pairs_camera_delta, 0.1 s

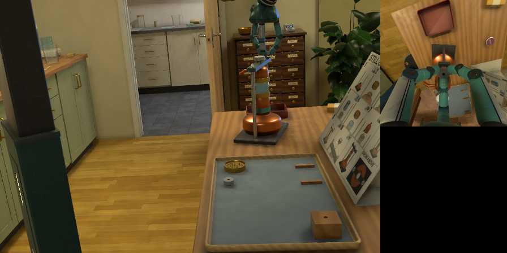R 249 -251 1439, 9 95 31, 63 19 -75, 20, tips 0 -18 152, 16 9 152, -15 9 152. Base. Camera 484, -9 -95 -30

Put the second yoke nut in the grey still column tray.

position x=+0 y=+0 z=+0 rotation rx=+0.0 ry=+0.2 rz=+0.1 grip=-15 thumb thumb_x=+0 thumb_y=+11 thumb_z=-5 index index_x=-16 index_y=-10 index_z=-9 middle middle_x=+15 middle_y=-8 middle_z=-8 | base forward=+0 left=+0 turn_left=+0.0
